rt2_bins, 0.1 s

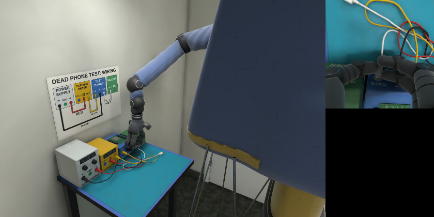R 614 -114 48, 1 7 -100, -14 99 7, 0, tips 0 -14 159, 15 4 157, -15 14 161. Camera -67 614 660, 53 -77 -35, -82 -57 1

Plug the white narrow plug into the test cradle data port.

0 128 128 128 128 128 128 255 128 128 128 128 128 128 128 128 128
